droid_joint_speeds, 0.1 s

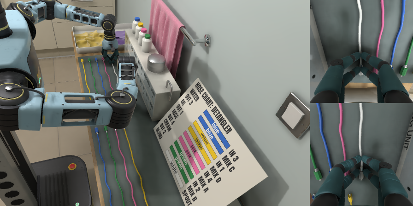R joints 77 8 -95 82 78 -82 77, 441 38 808, 0 0 -100, 100 -3 0, 0, tips 19 -6 132, 19 7 132, -19 11 131, -19 -11 131. L joints 46 71 -57 99 75 -83 23, 450 393 813, 1 1 -100, -100 3 -1, 0, tips 19 6 132, 19 -9 132, -19 -9 129, -19 6 129. Torso joints 656. Base. Camera 224 -723 1590, 31 65 -69, 93 -34 10

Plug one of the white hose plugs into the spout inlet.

[0.04, 0.03, 0.03, 0.07, 0.03, -0.05, 0.03, 1.00, 0.000, 0.000, 0.000, 0.000, 0.000, 0.000, 0.000, 0.000, 0.000, 0.000, 0.000, 0.000, 0.00, 0.00, 0.00, 0.01, 0.00, 0.00, 0.00, 1.00, 0.000, 0.015, 0.002, 0.000, -0.015, 0.003, 0.000, 0.000, 0.000, 0.000, 0.000, 0.000, 0.001, 0.000, 0.000, 0.00]
